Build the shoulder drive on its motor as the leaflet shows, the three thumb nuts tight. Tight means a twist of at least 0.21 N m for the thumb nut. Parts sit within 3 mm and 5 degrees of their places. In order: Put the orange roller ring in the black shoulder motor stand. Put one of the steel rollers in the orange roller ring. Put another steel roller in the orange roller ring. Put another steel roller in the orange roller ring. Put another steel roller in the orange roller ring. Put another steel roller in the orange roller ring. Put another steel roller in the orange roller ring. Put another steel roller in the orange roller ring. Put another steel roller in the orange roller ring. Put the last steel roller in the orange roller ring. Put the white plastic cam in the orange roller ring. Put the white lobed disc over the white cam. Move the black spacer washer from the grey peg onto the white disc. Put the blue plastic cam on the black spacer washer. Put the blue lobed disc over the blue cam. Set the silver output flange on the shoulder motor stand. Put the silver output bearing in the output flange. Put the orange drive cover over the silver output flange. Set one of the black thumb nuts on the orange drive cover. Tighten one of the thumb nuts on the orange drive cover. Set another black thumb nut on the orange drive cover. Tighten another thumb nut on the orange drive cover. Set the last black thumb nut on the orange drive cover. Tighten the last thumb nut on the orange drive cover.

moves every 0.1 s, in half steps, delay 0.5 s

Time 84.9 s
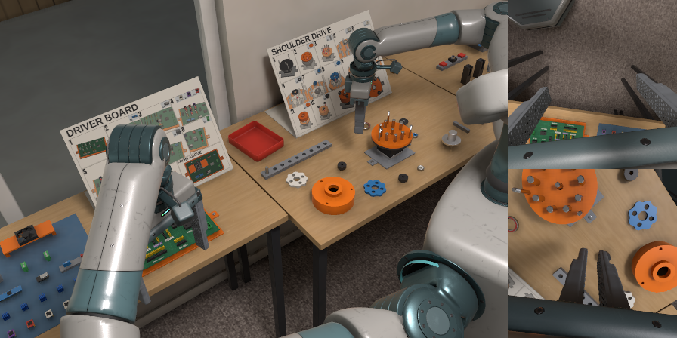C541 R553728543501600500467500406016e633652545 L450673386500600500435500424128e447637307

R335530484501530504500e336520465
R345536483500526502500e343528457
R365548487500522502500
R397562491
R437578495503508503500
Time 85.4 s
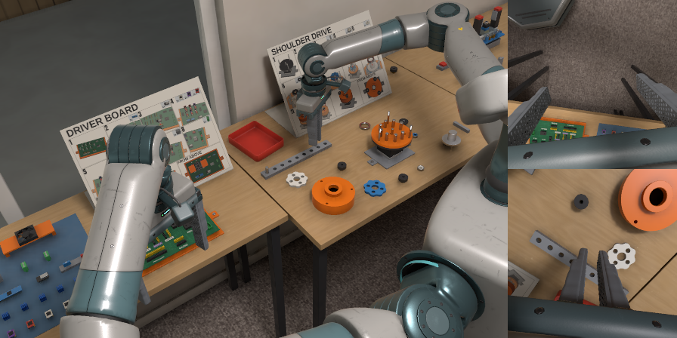C541 R520734540502600500446501416016e600652544 L450673386500600500435500424128e447637307

R471582499
R492572502
R500554502
hold
R502514501500500502484
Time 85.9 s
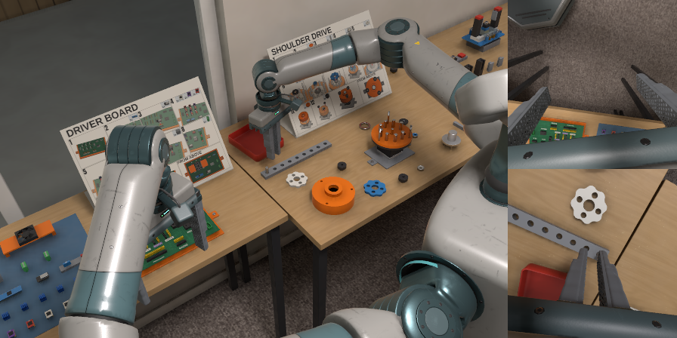C541 R493743537502600499433500425016e574659536 L450673385500600500435500424128e447637307

hold
hold
hold
hold
hold
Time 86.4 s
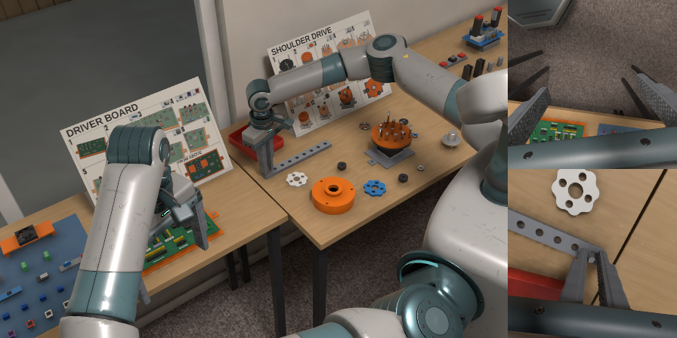C541 R490755537500600500433500426016e573665536 L450673385500600500435500424128e447637307

R502478500e495484497
R506454500
R523426502500504500500
R549412506500506500500
R589416511500512500500
R626428518498518500500
R654442521498526499500e644462540
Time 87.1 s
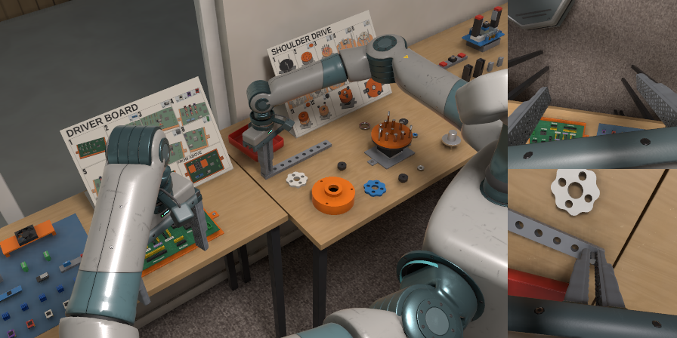C541 R490754537500600500433500426009e573663536 L450673385500600500435500424128e447637307

R667450524498530499500e653466534
R671452523498534499500
R671452523498536499500
R673454523500538498500
R673454523500540498500
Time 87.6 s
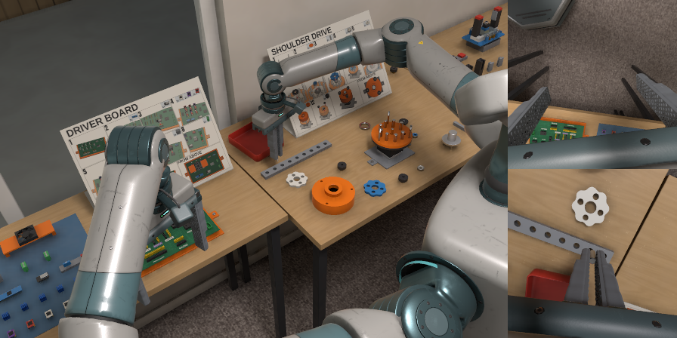C541 R504739539499600501428500431009e591654542 L450673385500600500435500424128e447637307

R673454523500540498500
R672454521498540499500e665506477
R672458521498538499500e661512468
R673464523500536498500
R673486523500532498500
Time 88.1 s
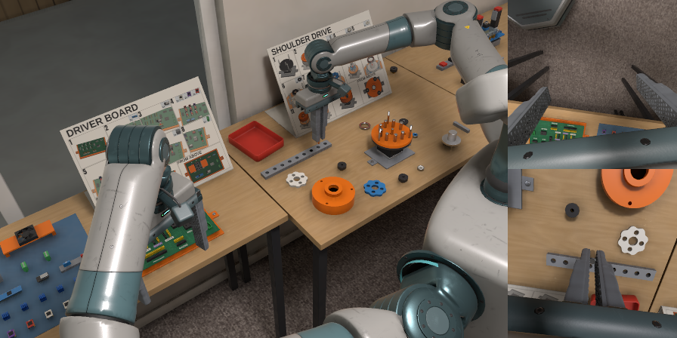C541 R536730544499600501414500449009e625650545 L450673385500600500435500424128e447637307

R669510524500530498500
R647540519500524498500
R617560514500518498500
R574566508
R540560502
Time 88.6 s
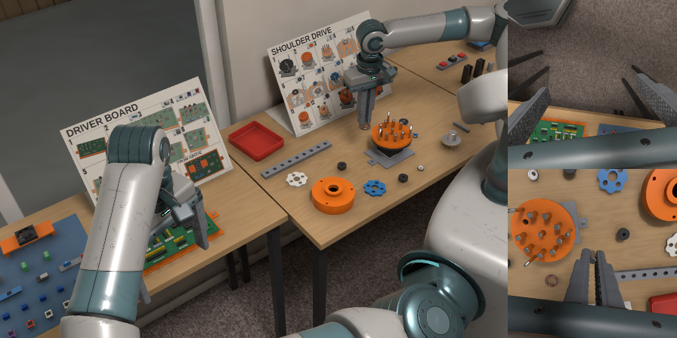C541 R569722548499600500404499473009e658654539 L450673386500600500435500424128e447637307

R515540500
hold
hold
hold
hold
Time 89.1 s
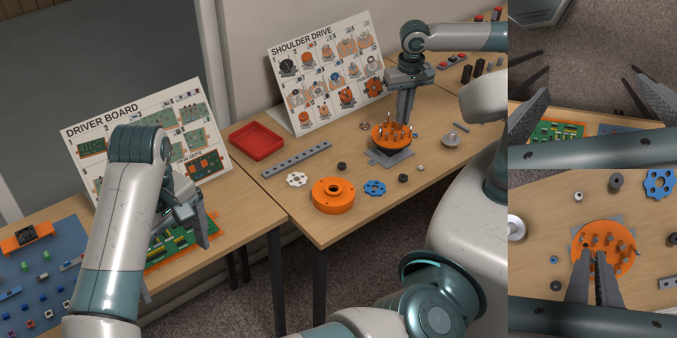C541 R594730551500600500401500486009e676663530 L450672386500600500435500424128e447637307

hold
hold
hold
R501502498
R501506498
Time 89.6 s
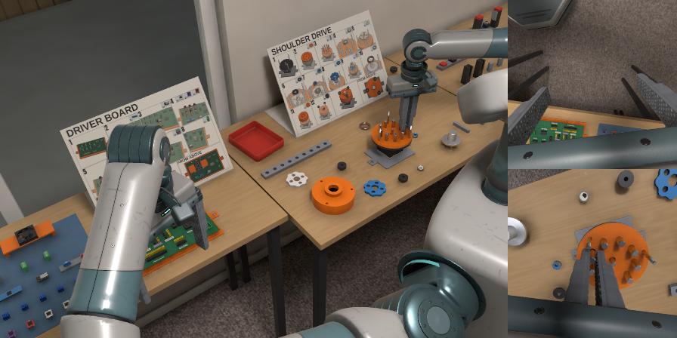C541 R595734552500600500401500487009e677663530 L450673386500600500435500424128e447637307

R501510498
R501510498
R501512498
R500512498
R500510498
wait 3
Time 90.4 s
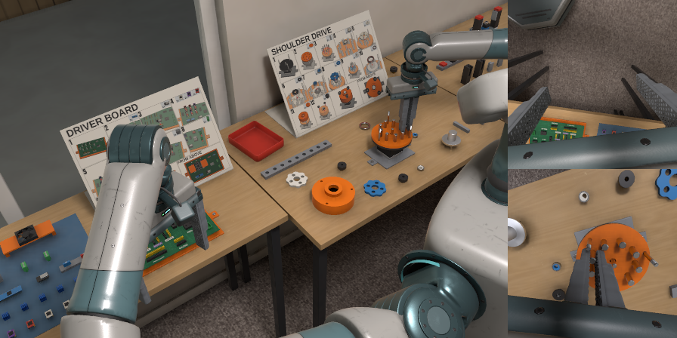C541 R595736552500600500401500487009e677664530 L450673386500600500435500424128e447637307

R500498500
hold
hold
hold
R501498498
R501498498500500500510
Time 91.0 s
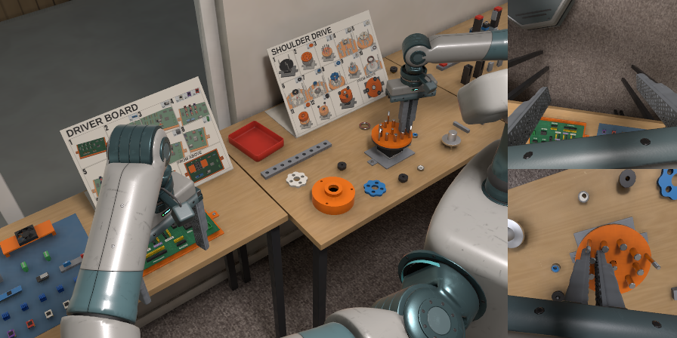C541 R595737551500600500401500487009e677664530 L450673386500600500435500424128e447637307

R501498498500500500507
hold
hold
R501492498
R501476498
R501454498
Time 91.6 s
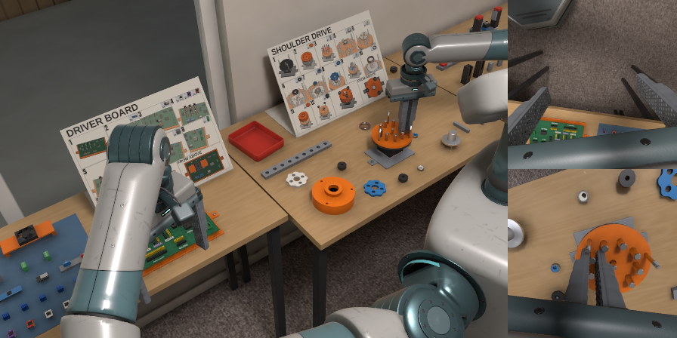C541 R595737552500600500401500487019e677664530 L450673386500600500435500424128e447637307

R504430493
R511420479500494500500
R526434448500480500500
R542462419500464500516
R553500400500452498500
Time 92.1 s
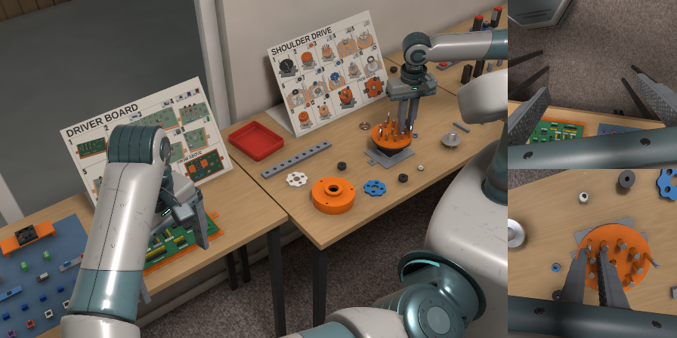C541 R595735552500600500401500487016e677663530 L450673386500600500435500424128e447637307

R552534402500450498500
R539572426500464498500
R522602455
R509624479498492500500
R504628491
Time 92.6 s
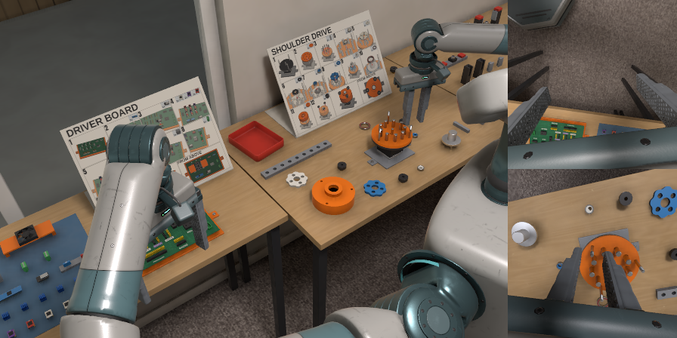C541 R600724542500600501404500472032e683665526 L450673386500600500435500424128e447637307

R503610495
R503580495
R501546496
R501520498
hold
